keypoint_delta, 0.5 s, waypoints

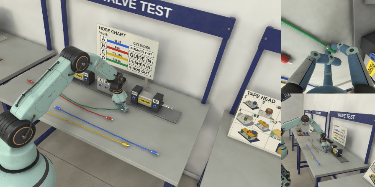R -6 1016 1166, 24 97 5, 95 -25 20, 21, tips 0 25 113, 15 10 147, -11 5 147. Base. Camera 1032, 6 60 80, 99 -11 0

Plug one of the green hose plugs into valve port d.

R500500500495501499505499501t500500500i505499499m496502500 B500500500
